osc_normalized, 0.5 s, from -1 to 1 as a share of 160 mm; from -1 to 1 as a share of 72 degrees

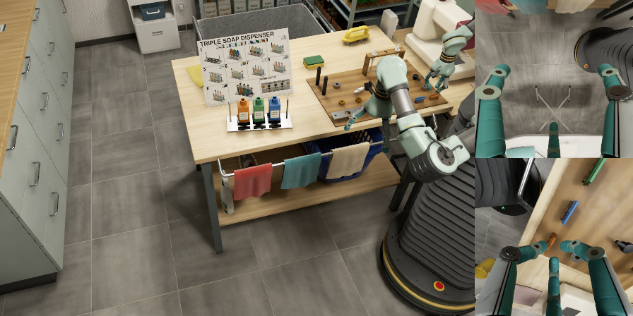R 392 -207 74, 0 0 -100, 87 -50 0, 24, tips 0 -20 147, 18 10 147, -17 10 147. L 319 466 316, 0 0 -100, 0 -100 0, 142, tips 0 82 147, 71 -41 147, -71 -41 147. Base. Camera -89 1396 1231, 51 -44 -74, -68 -73 -4

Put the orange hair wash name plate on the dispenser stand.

[-0.047, -0.070, -0.179, -0.001, 0.001, 0.015, 0.66, 0.000, 0.000, 0.000, 0.000, 0.000, 0.000, 0.000, 0.000, 0.000, -0.001, -0.002, 0.001, 0.000, 0.000, 0.000, -1.00, 0.000, 0.000, 0.000, 0.000, 0.000, 0.000, 0.000, 0.000, 0.000, 0.000, 0.000, 0.000]
